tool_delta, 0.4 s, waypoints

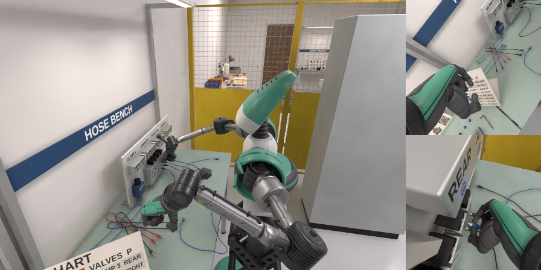R -270 784 1336, -50 86 -12, 27 28 92, 0, tips 16 36 106, 19 56 108, 7 45 62, -10 43 56, -22 42 51. L -115 506 500, 0 100 0, 81 0 -59, 10, tips 17 -29 107, 18 -65 108, 6 -44 74, -10 -40 66, -21 -39 60. Base. Camera 886, 0 40 92, 100 1 0

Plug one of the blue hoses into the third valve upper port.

R503499499500500499501t505520488i504480485m500500500r500500500l500500499 L499498501499500500499t500500499i500500500m500500500r499500500l500499500 B500500500
